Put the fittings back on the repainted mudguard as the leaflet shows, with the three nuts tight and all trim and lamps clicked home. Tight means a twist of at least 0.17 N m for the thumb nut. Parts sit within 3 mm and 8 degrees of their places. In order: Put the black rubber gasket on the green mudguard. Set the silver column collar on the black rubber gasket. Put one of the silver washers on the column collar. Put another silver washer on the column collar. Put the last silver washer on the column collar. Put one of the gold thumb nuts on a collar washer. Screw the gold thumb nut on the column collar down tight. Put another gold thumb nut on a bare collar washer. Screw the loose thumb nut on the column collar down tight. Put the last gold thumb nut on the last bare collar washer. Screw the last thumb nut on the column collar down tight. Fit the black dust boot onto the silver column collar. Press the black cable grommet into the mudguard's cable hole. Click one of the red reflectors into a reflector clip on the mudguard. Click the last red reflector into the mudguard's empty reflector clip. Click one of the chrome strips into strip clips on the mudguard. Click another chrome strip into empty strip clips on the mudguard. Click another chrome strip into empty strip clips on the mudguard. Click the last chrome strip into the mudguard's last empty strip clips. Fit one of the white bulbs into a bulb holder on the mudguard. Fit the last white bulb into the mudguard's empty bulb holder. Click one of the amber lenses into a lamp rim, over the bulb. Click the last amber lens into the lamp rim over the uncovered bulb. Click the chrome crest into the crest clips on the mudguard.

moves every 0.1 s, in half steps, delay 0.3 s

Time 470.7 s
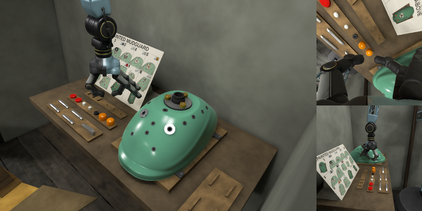C535 R455627441503600501599497514026t500475658i530625657m500524660r470624657e437444418

R466556512502512500500
R485542506500506500500
R494522501500502500500
hold
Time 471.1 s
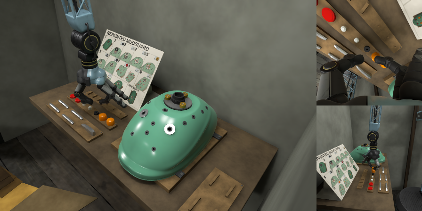C535 R442642446505600500600495501026t500475658i530625657m500524660r470624657e424458428

hold
hold
R500504500
R500508500
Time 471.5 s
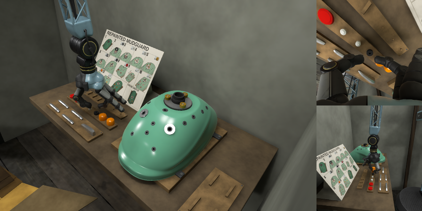C535 R440646446505600500600495499026t500475658i530625657m500524660r470624657e422463430

hold
hold
hold
R502518502
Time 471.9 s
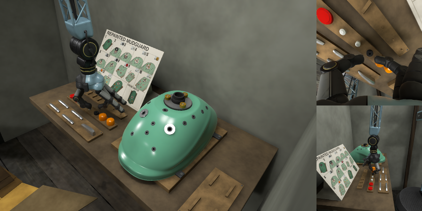C535 R441647446505600500600495499026t500475658i530625657m500524660r470624657e422464430

R507534503
R507530503
R502516502
R500506500
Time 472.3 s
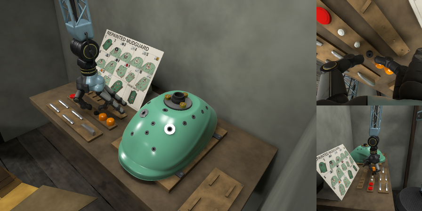C535 R441650446505600499600495499026t500475658i530625657m500524660r470624657e423466430

hold
hold
Rt500503500m500498500
Rt500507500m500495500
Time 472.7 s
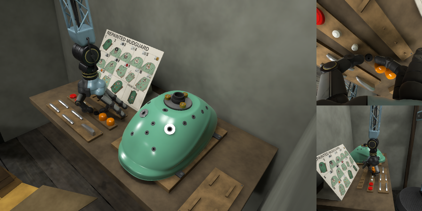C535 R442653446505600500600495499026t500475658i530625657m500524660r470624657e424470431

Rt500506500
Rm500495500
Rt500503500m500495500
Rt500498500m500495500
Rt500499499m500499499
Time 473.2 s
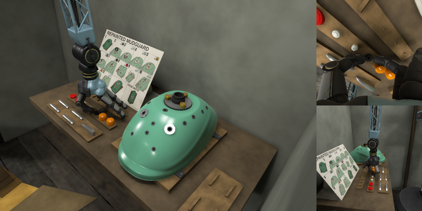C535 R442653446505600500600495499018t500479658i530625657m500520660r470624657e424470431

Rt500501498i500498501m500496497r500497502
Ri500495504r500493506
R500496500t500504499i500494505m500495498r500492506
R500488500i500495504m500494498r500492506
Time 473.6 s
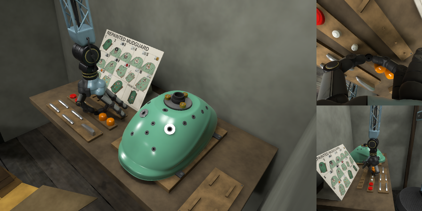C535 R442653446505600500600495499015t500479658i530625657m500516660r470624657e424470431

R500482500t500505498i500496503m500493497r500492506
R502476500i500496503m500492497r500492505
R503466497500502500500t500506497i500497502r500492505
R508454492500504500500i500498501r500492505
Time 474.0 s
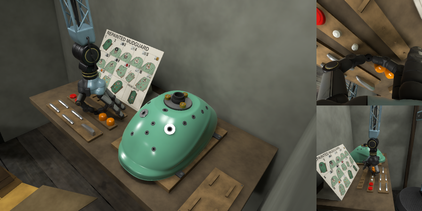C535 R442652446505600500600495499014t500479658i530615665m500516660r470616663e424469431

R519436485500506500500m500492496r500492504
R530422477500508500500i500501499r500493504
R543416472500508500500i500503498r500493504
R552418468498508500500
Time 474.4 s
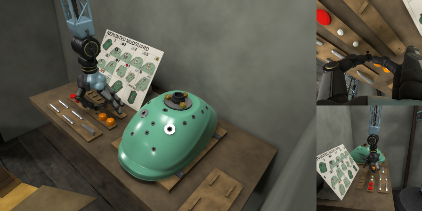C535 R442644446505600500600495497014t500479658i530607671m500516660r470607669e424462429

R558422464498510500500r500494503
R561426463498510500500
R564432459498508500500
R564436457498508500500
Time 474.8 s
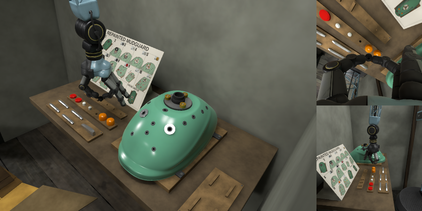C535 R451627440505600500599495491014t500479658i530604673m500516660r470599674e428445421

R566438456500510500500
R570440457500510500500
R576446454498510500500
R579452451498508500500
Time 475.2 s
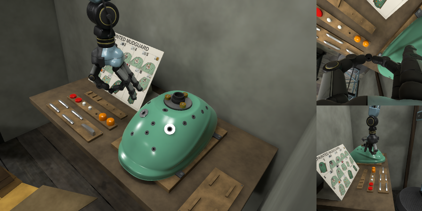C535 R465612431505600499599495485014t500479658i530605672m500516660r470595676e434432412

R581458449500508500500
R584462446500510500500
R584468446498510500500
R581476449498508500500
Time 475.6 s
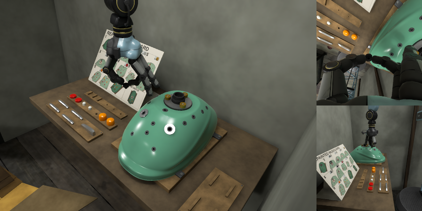C535 R481599421505600499597495478014t500479658i530605672m500516660r470595676e442422401

R579486449500508500500
R576494448500508500500
R565506454500508498500
R548518468500506498500
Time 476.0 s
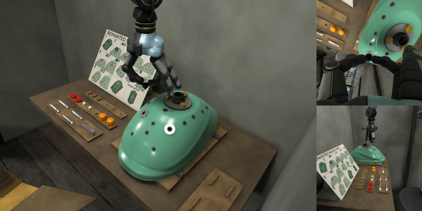C535 R499592410505600498596495471014t500479658i530605672m500516660r470595676e451418392

R525528484500504500500
R511530493
R502518498
R500504500
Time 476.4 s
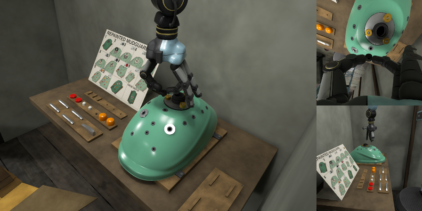C535 R513593400505600498594495466014t500479658i530605672m500516660r470595676e461421387

hold
hold
R500518500t500507497i500504497m500490495r500501500
R500534500t500510494i500505497m500484491r500503499
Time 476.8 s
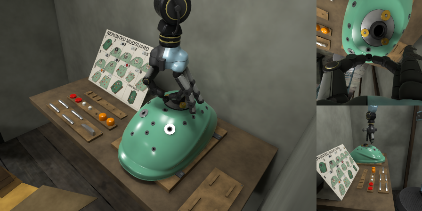C535 R515597399505600498593495465014t500479658i530605672m500516660r470595676e464424387

R500538500t500512493i500504497m500481489r500501500
R500530500t500513493m500480489
R500520498r500498501
R500510500i500503498
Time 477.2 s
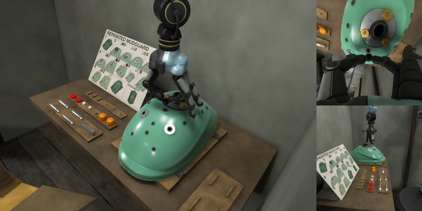C535 R515601399505600498593495465014t500479658i530605672m500516660r470596676e466427388

R503504503
R503504503
R504504499
R503504495
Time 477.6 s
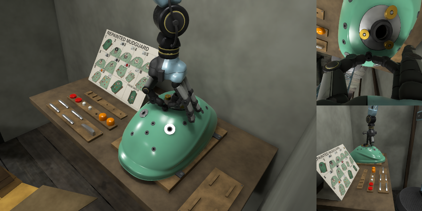C535 R515606399505600498594495465014t500479659i530604673m500516660r470596676e468430389

R500504492
R496504493
R495506497
R495506503
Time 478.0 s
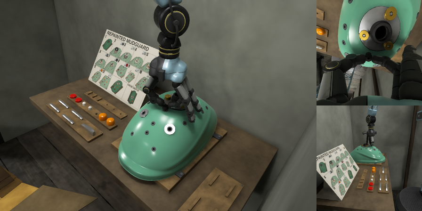C535 R515606400505600498594495465014t500479659i530604673m500516660r470595676e469430389

R497506507
R501506506
R502506502
R501508496
